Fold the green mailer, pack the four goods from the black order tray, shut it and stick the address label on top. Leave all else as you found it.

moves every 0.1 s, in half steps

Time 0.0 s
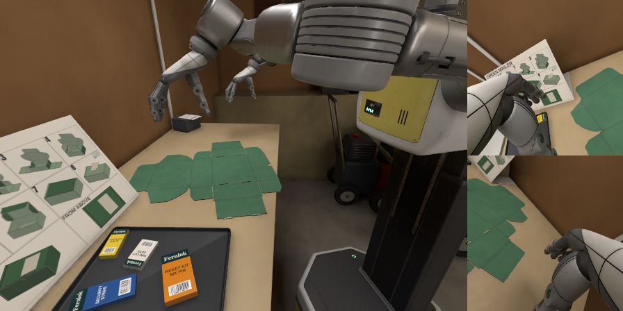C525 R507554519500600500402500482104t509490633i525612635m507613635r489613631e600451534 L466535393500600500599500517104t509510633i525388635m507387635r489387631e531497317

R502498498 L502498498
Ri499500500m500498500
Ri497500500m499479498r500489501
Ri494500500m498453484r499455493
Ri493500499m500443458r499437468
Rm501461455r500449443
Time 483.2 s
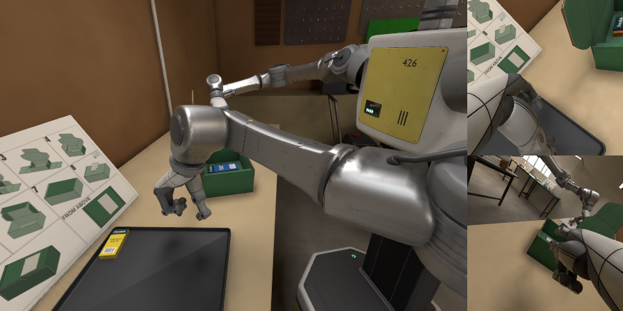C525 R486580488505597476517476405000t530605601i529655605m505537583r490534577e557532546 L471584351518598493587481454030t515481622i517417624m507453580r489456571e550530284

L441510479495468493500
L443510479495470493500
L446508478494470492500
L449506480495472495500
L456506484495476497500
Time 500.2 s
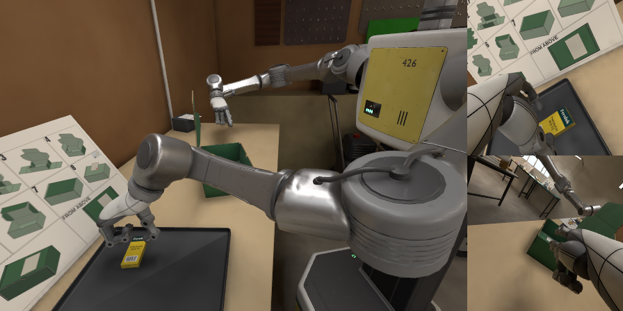C525 R486580488505597476517476405000t530605601i529655605m505537583r490534577e557532546 L440593343501600500600499506027t515479622i517420623m507453580r489457571e542540299

hold
L500498498500500502500
hold
hold
L504502499
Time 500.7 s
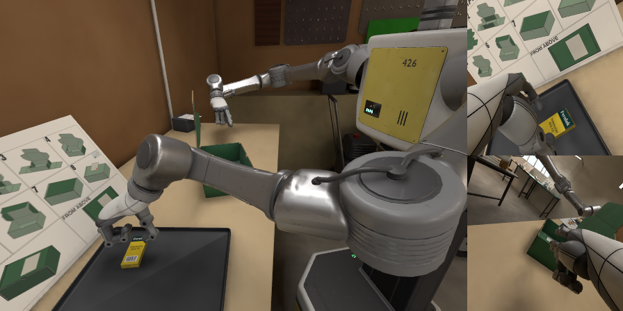C525 R486580488505597476517476405000t530605601i529655605m505537583r490534577e557532546 L440593343501600500600499506027t515479622i517420623m507453580r489457571e542540299

L505508497
L505514495500500502500
L505516495
L507514497502500502500
L505508497
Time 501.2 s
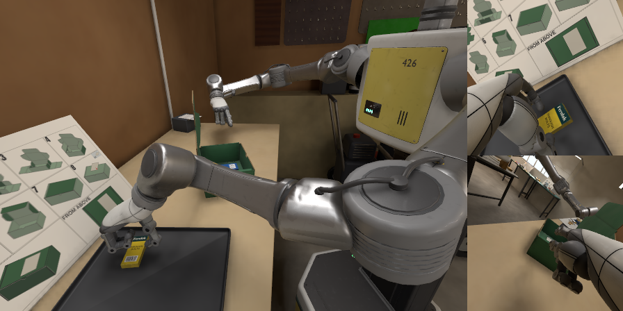C525 R486580488505597476517476405000t530605601i529655605m505537583r490534577e557532546 L440598343499600500600501506027t515479622i517420623m507453580r489457571e543543299

hold
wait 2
L502500498
L504504499
L504506499
L502506498
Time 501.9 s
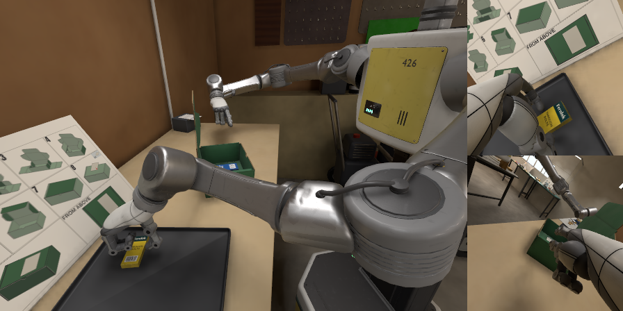C525 R486580488505597476517476405000t530605601i529655605m505537583r490534577e557532546 L441599342499600500600501506027t515479622i517420623m507453580r489457571e543544299

L502508498
L502506498
L504504499
L504504499
hold
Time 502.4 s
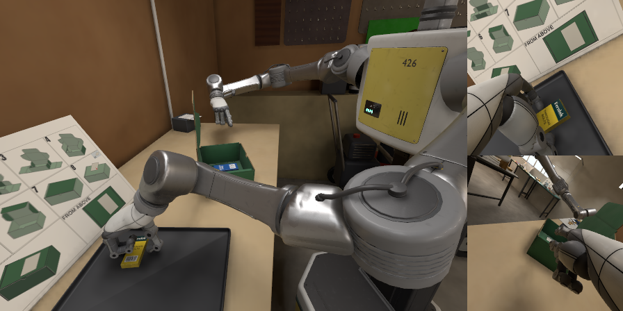C525 R486580488505597476517476405000t530605601i529655605m505537583r490534577e557532546 L441601342499600500600501506027t515479622i517420623m507453580r489457571e544545299

L502502500
L502504500
L502498498
Li499499501
hold
hold
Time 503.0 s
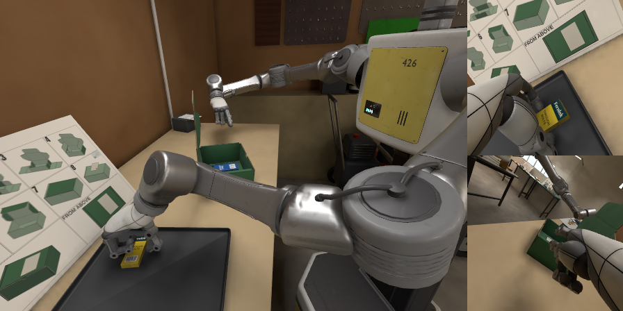C525 R486580488505597476517476405000t530605601i529655605m505537583r490534577e557532546 L440601342499600500600501506027t515479622i517420623m507453580r489457571e544545299

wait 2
Lt500499500i500501500
Lt501495500i501505500
hold
Lt501496500i501505500
Lt501496500i501505500
Lt500499500i499500500
Lt500498499i500502499m500500499r500500499
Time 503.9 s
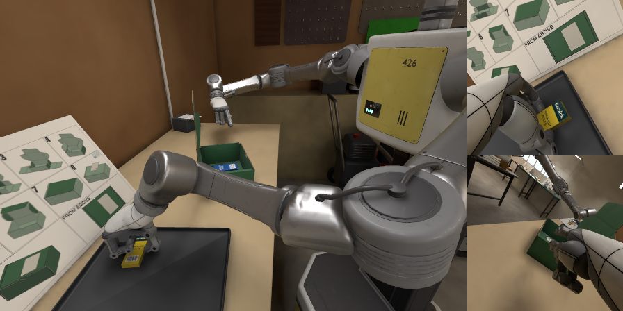C525 R486580488505597476517476405000t530605601i529655605m505537583r490534577e557532546 L441601342499600500600501506019t516474622i517425624m507453580r489457571e544545299

L502502498t500496499i500504498m500500496r500500497
Lt500496499
Lt500496499i501505499m500500496r500500497
Lm500500497r500500497
Lt500496500m500500497r500500497
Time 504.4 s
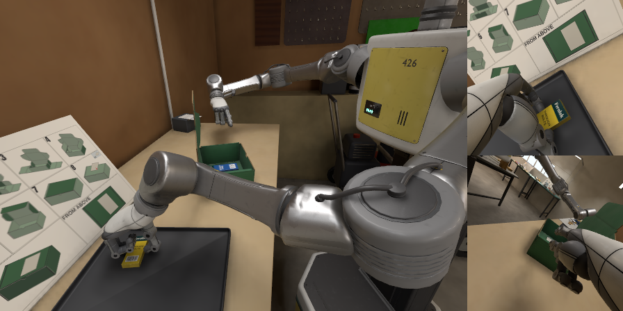C525 R486580488505597476517476405000t530605601i529655605m505537583r490534577e557532546 L440601342499600500600501506018t516474622i518426623m507453575r489457567e544545299

L504502501t500496500m500500497r500500497
hold
Lt500496499m500500497r500499498
L502502498
hold
Lt500496500m500499499r500499499
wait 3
